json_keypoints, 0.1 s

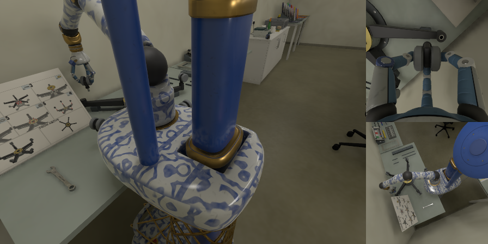R 644 -95 952, 0 -1 -100, 98 18 0, 34, tips 0 -32 145, 26 18 145, -10 6 144. Base. Camera -326 361 1296, 49 -66 -56, -81 -58 -3
{"arm": {"points": [643.4, -93.7, 1072.0, 617.5, -99.4, 951.9, 670.1, -89.6, 952.0], "thumb": [0.0, -31.9, 145.2], "index": [25.6, 17.6, 145.2], "middle": [-9.7, 5.8, 144.2]}, "base": [0.0, 0.0, 0.000]}

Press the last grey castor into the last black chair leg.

{"arm": {"points": [649.3, -75.8, 1070.7, 633.2, -86.0, 950.7, 666.7, -67.0, 950.7], "thumb": [0.0, -10.0, 136.3], "index": [0.0, -2.7, 129.3], "middle": [6.3, -2.2, 134.2]}}
